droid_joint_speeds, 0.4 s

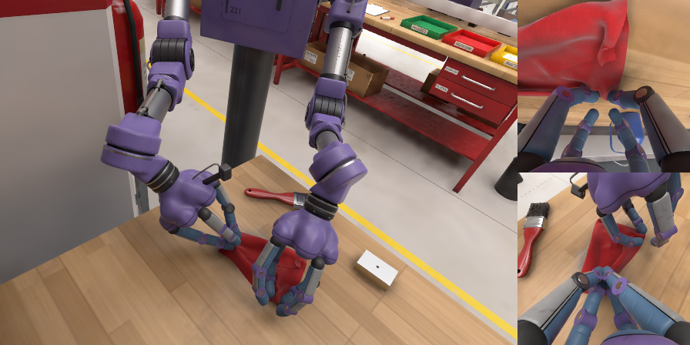R joints 53 -14 42 71 -109 89, 726 103 947, -5 71 -70, 74 -45 -50, 1, tips 0 -11 183, 9 -2 183, 3 10 183, -7 0 183. L joints 36 2 74 40 -90 -37, 821 222 926, 56 -19 -81, -31 86 -41, 30, tips 0 23 178, 25 -1 178, 0 -27 179, -26 0 179. Camera 1151 152 1506, -76 -3 -65, -18 97 16

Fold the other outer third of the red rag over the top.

[0.00, 0.00, 0.00, 0.00, 0.00, 0.00, 1.00, 0.000, 0.000, 0.000, 0.000, 0.000, 0.000, 0.000, 0.000, 0.000, 0.000, 0.000, 0.000, -0.03, -0.01, 0.04, -0.01, 0.00, 0.01, 0.91, 0.000, -0.016, 0.000, -0.017, 0.000, 0.000, 0.000, 0.014, 0.001, 0.017, 0.000, 0.001]
